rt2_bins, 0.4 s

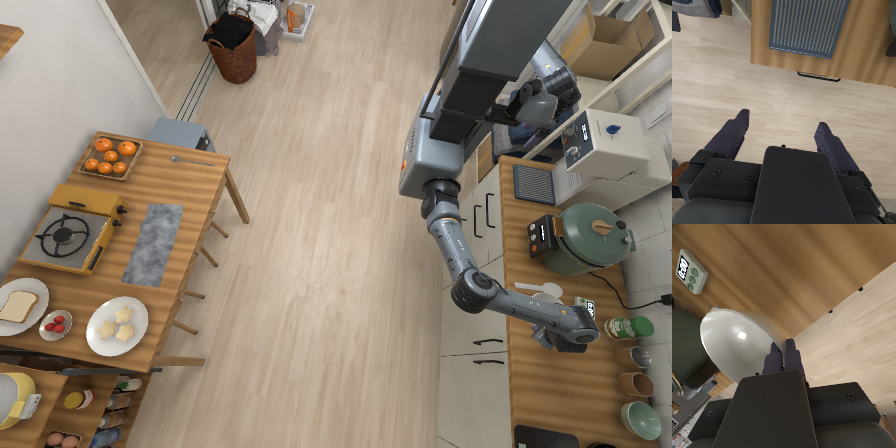R 457 -548 249, 21 30 -93, -53 -76 -37, 8. L 370 170 386, 0 0 -100, 0 -100 0, 94. Base. Camera -280 -823 1342, -2 41 -91, 98 20 7

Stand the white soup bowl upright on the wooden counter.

0 128 128 128 128 128 128 255 128 128 128 128 128 128 0 131 129 131
